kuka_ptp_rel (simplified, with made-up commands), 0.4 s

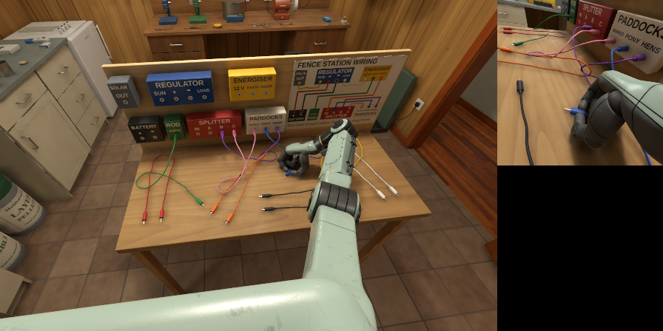R joints -61 59 31 42 -98 -64, 266 629 -2, -27 -27 -92, -71 70 0, 0, tips 22 40 128, 25 66 130, 8 53 82, -14 49 74. Torso joints 564. Base. Head 83 48. Camera 39 79 682, 8 66 -74, 99 -12 0

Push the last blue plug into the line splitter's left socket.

PTP_REL {A1 -0.04, A2 -0.16, A3 2.98, A4 0.29, A5 -2.07, A6 1.95}
GRIP(0.0)
SET_thumb({thumb_x -0.3, thumb_y -1.5, thumb_z 1.4})
SET_index({index_x -0.9, index_y 1.6, index_z 1.2})
SET_middle({middle_x 0.0, middle_y 0.1, middle_z -3.7})
SET_ring({ring_x 0.0, ring_y 1.3, ring_z -3.0})
